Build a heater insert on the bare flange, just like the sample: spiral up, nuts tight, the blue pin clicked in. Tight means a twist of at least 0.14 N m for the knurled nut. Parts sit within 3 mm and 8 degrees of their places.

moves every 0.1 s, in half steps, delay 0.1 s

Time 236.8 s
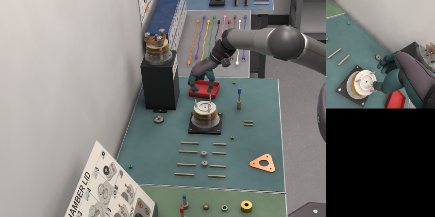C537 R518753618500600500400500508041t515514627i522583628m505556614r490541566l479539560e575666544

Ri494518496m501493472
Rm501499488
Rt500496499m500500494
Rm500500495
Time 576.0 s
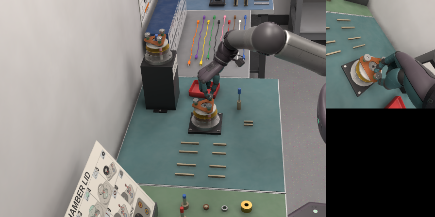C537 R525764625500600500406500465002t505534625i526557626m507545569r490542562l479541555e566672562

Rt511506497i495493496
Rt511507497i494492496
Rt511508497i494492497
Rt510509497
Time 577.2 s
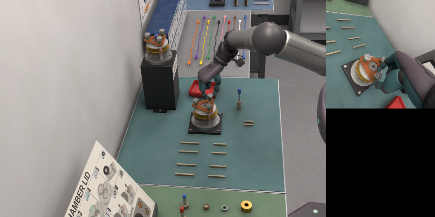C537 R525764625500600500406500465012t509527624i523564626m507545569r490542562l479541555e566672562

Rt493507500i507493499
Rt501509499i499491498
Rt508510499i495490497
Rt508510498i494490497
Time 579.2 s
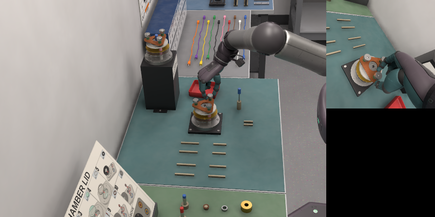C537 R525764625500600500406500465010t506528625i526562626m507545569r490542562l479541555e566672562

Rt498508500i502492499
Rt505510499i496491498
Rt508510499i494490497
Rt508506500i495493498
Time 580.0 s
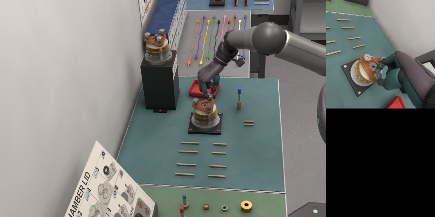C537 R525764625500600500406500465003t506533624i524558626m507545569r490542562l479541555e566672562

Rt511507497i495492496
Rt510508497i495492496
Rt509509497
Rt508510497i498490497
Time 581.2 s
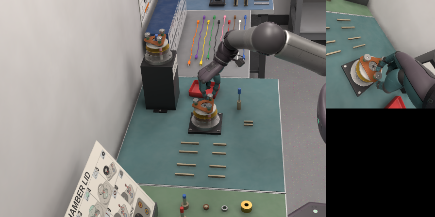C537 R525764625500600500406500465009t503529624i528561626m507545569r490542562l479541555e566672562

Rt502509499i498491498
Rt508510499i495489497
Rt509506500i495492498
Ri495493498
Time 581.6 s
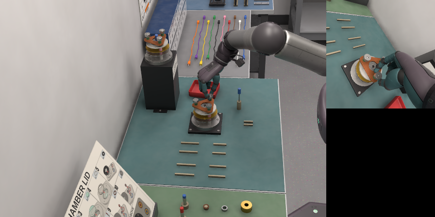C537 R525764625500600500406500465000t504535624i528556625m507545569r490542562l479541555e566672562

Rt508506499
Rt509506499i495493497
Rt510506498i495493497
Rt511506498i494493497
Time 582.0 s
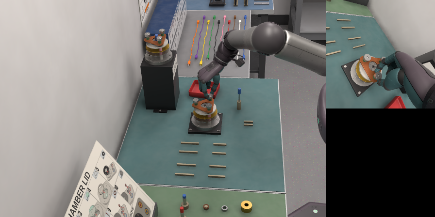C537 R525764625500600500406500465003t506533624i524558626m507545569r490542562l479541555e566672562

Rt511508497i494492496
Rt511509497i495491496
Ri497490497
Rt505500500i498500500
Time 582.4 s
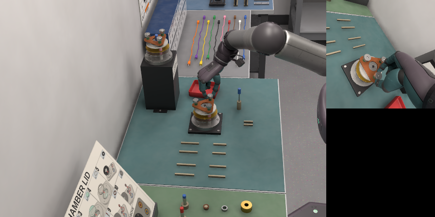C537 R525764625500600500406500465008t514530624i516561626m507545569r490542562l479541555e566672562

Rt503498500i499502500
Rt502496500i499503500
Rt499497499i501502499
Rt493499499i507501499
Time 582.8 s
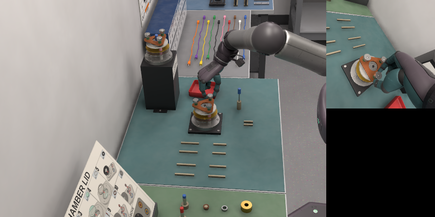C537 R525764625500600500406500465013t516526624i515564626m507545569r490542562l479541555e566672562

Rt487503500i512497500
Rt486506500i513494500
Rt492507500i508493500
Rt500509500i501492499
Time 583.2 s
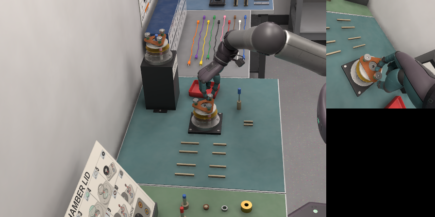C537 R525764625500600500406500465006t502531624i530559625m507545569r490542562l479541555e566672562

Rt506510500i495490498
Rt508510499i494490497
Rt509506499i495492497
Ri495493497
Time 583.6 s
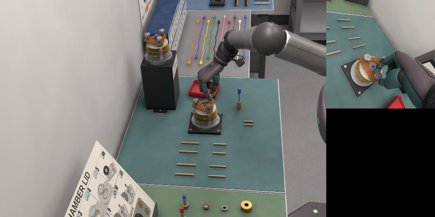C537 R525764625500600500406500465000t504535624i527556626m507545569r490542562l479541555e566672562

Rt509505499i494493497
Rt510506498i494493497
Rt510507498i494492497
Rt511508497i495492496
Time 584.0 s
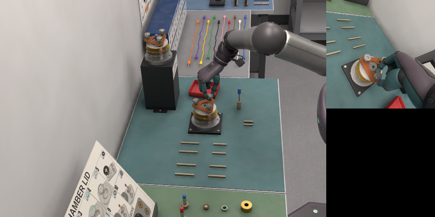C537 R525764625500600500406500465005t509531625i522559626m507545569r490542562l479541555e566672562

Rt509509497i495491496
Rt508510497
Rt506510497i499490497
Rt502498500i499501500
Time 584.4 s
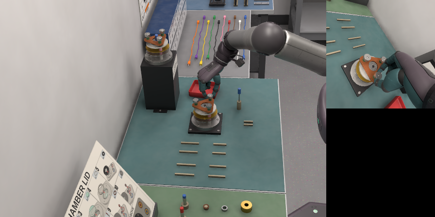C537 R525764625500600500406500465007t516530624i516561625m507545569r490542562l479541555e566672562

Rt501495500i499504500
Rt500495500
Rt495497500i504502500
Rt489501500i510499500
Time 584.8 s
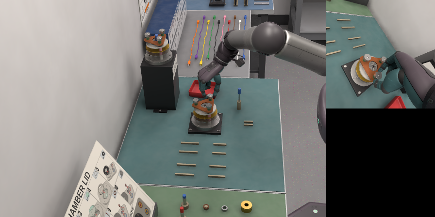C537 R525764625500600500406500465014t516526624i516564626m507545569r490542562l479541555e566672562

R502500501t486506500i514495500
Rt489508500i510493500
Rt496508499i503492499
Rt504509499i497491498
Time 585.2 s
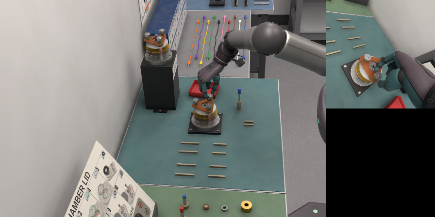C537 R525764625500600500406500465003t502533624i529558626m507545569r490542562l479541555e566672562

Rt508510499i495490497
Rt508506500i495492498
Rt508505500i495493498
Rt508505499
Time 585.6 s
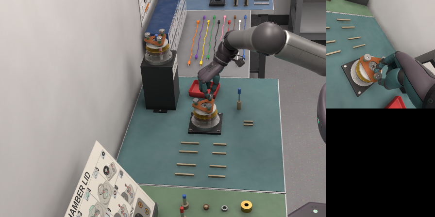C537 R525764625500600500406500465000t505535624i526556626m507545569r490542562l479541555e566672562

Rt509505498i495493496
Rt510506498i495493497
Rt510507497i494493496
Rt511508498i495492497
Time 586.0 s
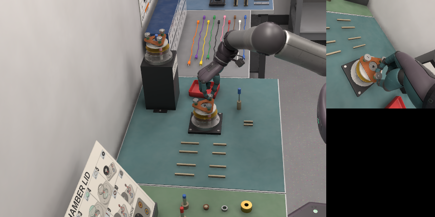C537 R525765625500600500406500465005t509532624i521559626m507545569r490542562l479541555e566672562

Rt510509497i496491496
Ri498490497
Rt504499500i498500500
Rt503497500i499503500
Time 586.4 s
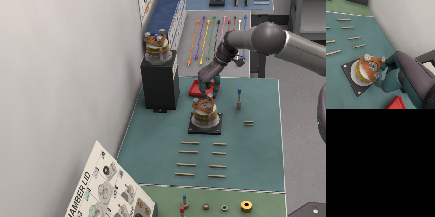C537 R525765625500600500406500465008t515530624i516561626m507545569r490542562l479541555e566672562

Rt502495500i499504500
Rt498497499i502503499
Rt491499500i508500500
Rt486504500i512496500
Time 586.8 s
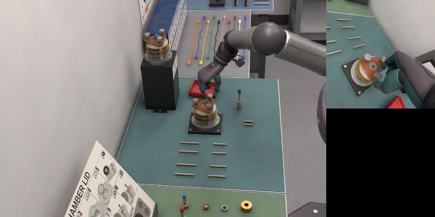C537 R525765625500600500406500465014t514526624i518565625m507545569r490542562l479541555e566672562

Rt486507500i512494500
Rt493508500i506493499
Rt501509499i499492498
Rt507510499i495490498
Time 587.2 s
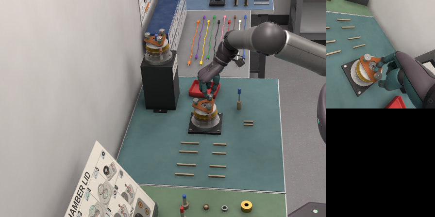C537 R525765625500600500406500465001t502534624i529557625m507545569r490542562l479541555e566672562

Rt508509499i495490498
Rt508505500i495493498
Rt508505499
Rt509505499i495493497
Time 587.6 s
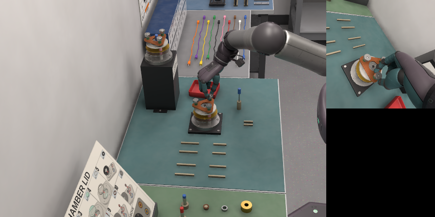C537 R525764625500600500406500465001t505534624i526557626m507545569r490542562l479541555e566672562

Rt510506498i495493497
Rt511507498i495493497
Rt511508497i494492496
Rt511509497i495491496
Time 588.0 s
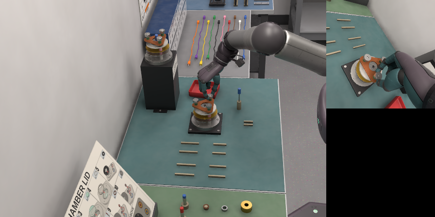C537 R525764625500600500406500465006t509531624i521560626m507545569r490542562l479541555e566672562

hold
Ri499490497
Rt504499500i499501500
Rt503496500i499504500
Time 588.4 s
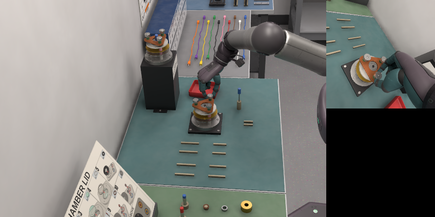C537 R525765625500600500406500465009t515529624i515562626m507545569r490542562l479541555e566672562

Rt500496500i500503500
Rt494498500i505501500
Rt488502500i511498500
Rt486506500i513495500
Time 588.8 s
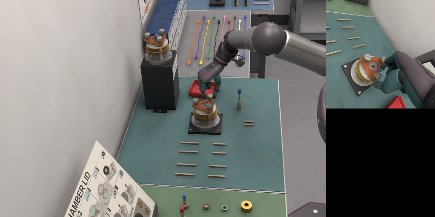C537 R525765625500600500406500465013t511526625i521564626m507545569r490542562l479541555e566672562

Rt490507499i509493499
Rt498508499i503492498
Rt505510499i497490498
Rt508510499i494490497
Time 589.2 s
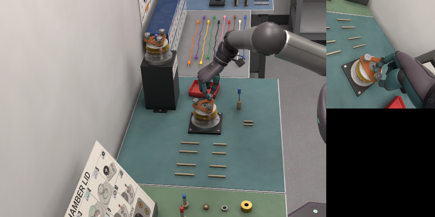C537 R525765625500600500406500465001t503535624i529556625m507545569r490542562l479541555e566672562

Rt509506500i495492498
Ri495493497
Rt509506499i495493497
Rt510506498i494493497
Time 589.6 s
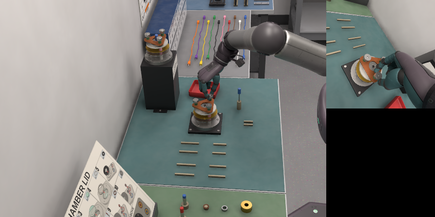C537 R525764625500600500406500465002t505534625i526557626m507545569r490542562l479541555e566672562

Rt511507498i494493497
Rt511508497i494492496
Rt510509497i495491496
Ri496490497
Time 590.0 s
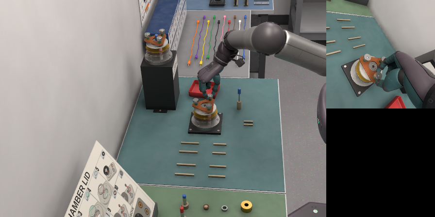C537 R525765625500600500406500465007t513531624i519561626m507545569r490542562l479541555e566672562

Rt506510497
Rt502499500i499500500
Rt501496500i499503500
Rt501495500i500504500
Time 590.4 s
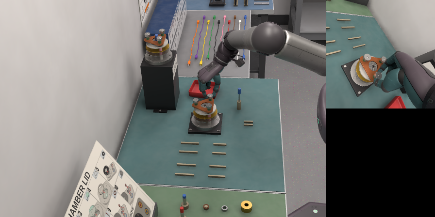C537 R525765625500600500406500465010t516529624i515562626m507545569r490542562l479541555e566672562

Rt496497499i503503499
Rt490500500i509500500
Rt486504500i513496500
Rt488507500i512493500
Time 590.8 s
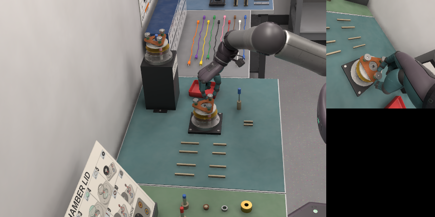C537 R525765625500600500406500465012t507527624i524564626m507545569r490542562l479541555e566672562

Rt495508500i505492499
Rt502509499i498491498
Rt507510499i494490497
Rt509506500
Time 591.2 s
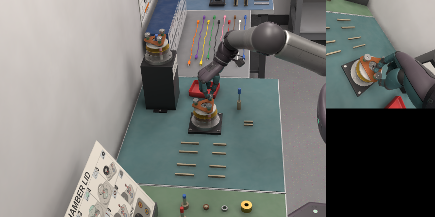C537 R525765625500600500406500465000t503535624i528555625m507545569r490542562l479541555e566672562

Rt508505500i495493498
Rt509505499
Ri495493497
Rt510506498i495493497
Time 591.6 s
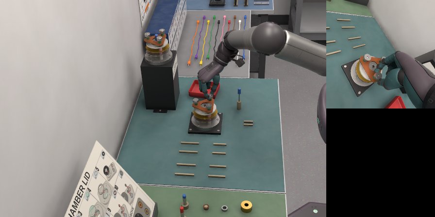C537 R525764625500600500406500465002t506533624i525557626m507545569r490542562l479541555e566672562

Rt510507497i494493496
Rt510508497i494492496
Rt510509497i495491497
hold
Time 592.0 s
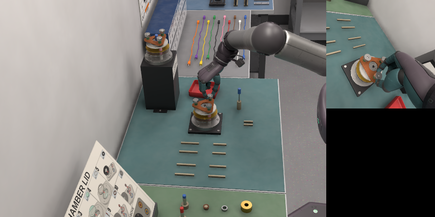C537 R525765625500600500406500465007t513530624i517560625m507545569r490542562l479541555e566672562

Rt504500500i498500500
Rt502497500i499502500
Rt502496500i500504500
Rt499497499i501503499
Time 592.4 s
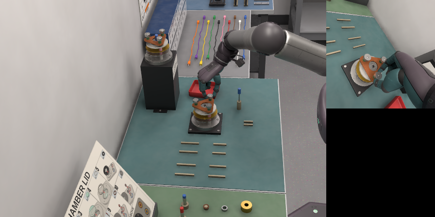C537 R525764625500600500406500465011t517528624i515563626m507545569r490542562l479541555e566672562

Rt493499500i507501500
Rt487503500i512497500
Rt486506500i513494500
Rt491507500i507493499
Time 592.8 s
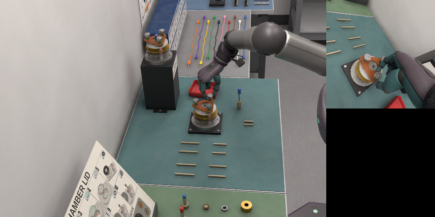C537 R525765625500600500406500465009t505529624i527562626m507545569r490542562l479541555e566672562

Rt499508500i500492499
Rt506510499i495490498
Rt508510498i494490497
Rt509506499i496492497
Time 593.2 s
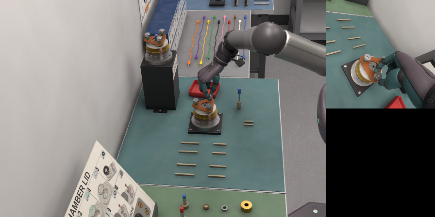C537 R525765625500600500406500465000t504535624i527556626m507545569r490542562l479541555e566672562

Ri496493497
Rt509505499i495493497
Rt510506498
Rt510506498i494493497
Rt511507498i495492497
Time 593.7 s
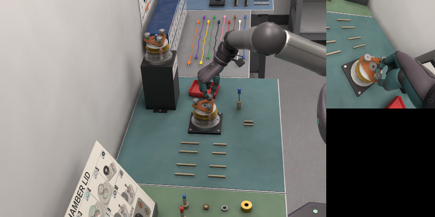C537 R525765625500600500406500465004t507532624i524558626m507545569r490542562l479541555e566672562

Rt511509497i495491496
Rt510510497
Ri498490497
Rt503499500i498501500
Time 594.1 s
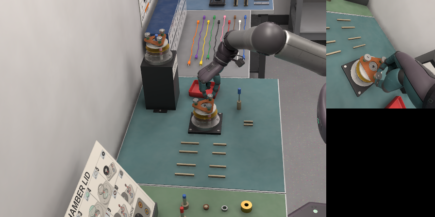C537 R525765625500600500406500465008t514530624i517561626m507545569r490542562l479541555e566672562

Rt502496500i498504500
Rt500496500
R502500501t495497500i504502500
Rt489501500i510499500
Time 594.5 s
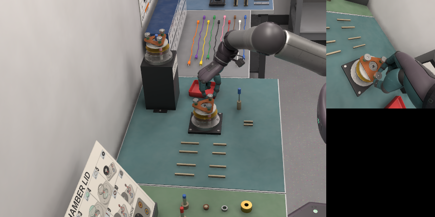C537 R525765625500600500406500465013t516526624i515564626m507545569r490542562l479541555e566672562

Rt486505500i514495500
Rt489508499i510493499
Rt497508500i504492499
Rt504509499i497491498
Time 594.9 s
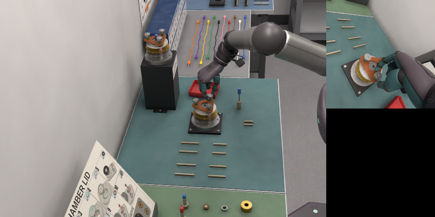C537 R525765625500600500406500465005t502531624i529559625m507545569r490542562l479541555e566672562

Rt508510499i494490497
Rt509506500i495492498
Ri495493498
Rt509506499
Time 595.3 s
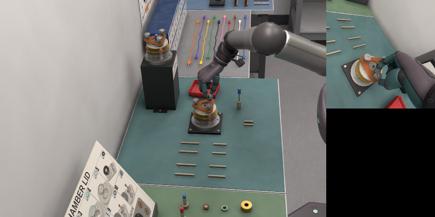C537 R525765625500600500406500465001t504535624i527556626m507545569r490542562l479541555e566672562

Rt509506498i495493497
Rt510506497i495493496
Rt511507497i494492496
Rt511508497i494492496
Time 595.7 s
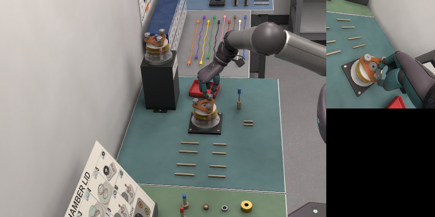C537 R525765625500600500406500465005t507532624i523559626m507545569r490542562l479541555e566672562

Rt510510498
Rt508511497i498490497
Rt504500500i498500500
Rt503497500i499503500
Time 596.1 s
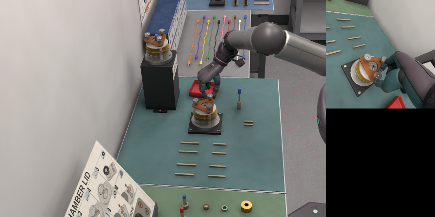C537 R525765625500600500406500465008t514530624i516561626m507545569r490542562l479541555e566672562

Rt503496500i500503500
Rt498497500i502502500
Rt492500500i508500500
Rt486504500i512496500
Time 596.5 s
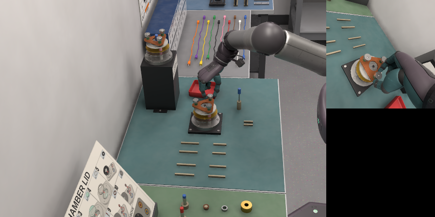C537 R525765625500600500406500465013t515526624i517564626m507545569r490542562l479541555e566672562

Rt486507500i512494500
Rt493507499i507493499
Rt501509499i499492498
Rt508510499i495490497
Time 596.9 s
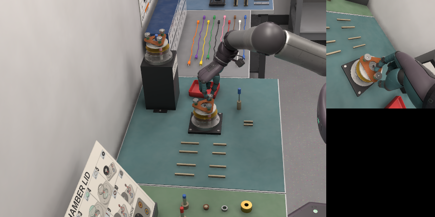C537 R525765625500600500406500465003t501533624i530558625m507545569r490542562l479541555e566672562

Rt508509499i494490497
Rt509506500i496492498
Rt509505499i495493497
Rt510505499i495493497
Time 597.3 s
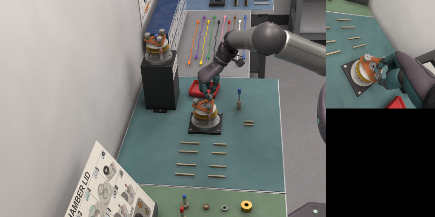C537 R525765625500600500406500465001t504535624i527556626m507545569r490542562l479541555e566672562

Rt510506498i494493497
Rt510507498i494492497
Rt510508497i494492496
Rt509509497i495491496
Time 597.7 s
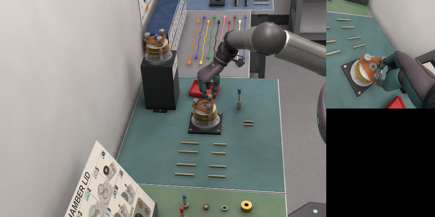C537 R525765625500600500406500465006t510531625i521560626m507545569r490542562l479541555e566672562

Rt508510497i497490497
hold
Rt502498500i499502500
Rt501495500i499504500
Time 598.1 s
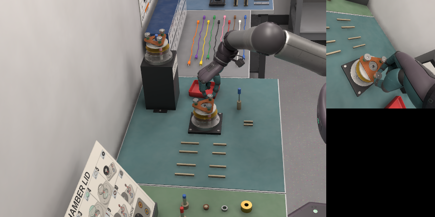C537 R525765625500600500406500465007t516530624i515561626m507545569r490542562l479541555e566672562

Rt499495500i500504500
Rt494498500i505502500
Rt488502500i511498500
Rt486506500i513494500
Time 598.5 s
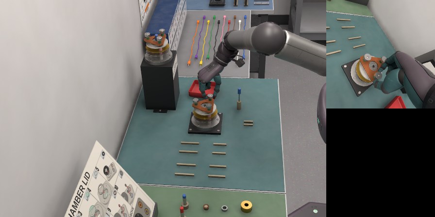C537 R525765625500600500406500465014t513526624i518565626m507545569r490542562l479541555e566672562

Rt490507499i509493499
Rt498508499i502492498
Rt505510499i496491498
Rt508510499i494490497
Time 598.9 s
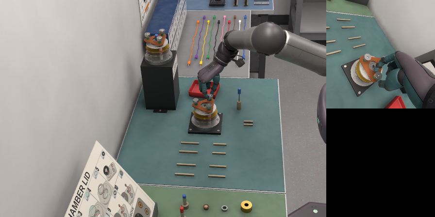C537 R525765625500600500406500465001t502534624i528556625m507545569r490542562l479541555e566672562

Rt509506500i496493498
Ri496493498
Rt509505499
Rt509506498i495493497
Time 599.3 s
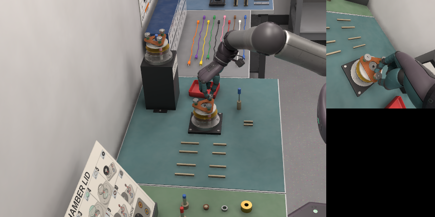C537 R525765625500600500406500465001t505534624i526557626m507545569r490542562l479541555e566672562

Rt510506498i494493497
Rt511507497i494493496
Rt511508497i495492496
hold
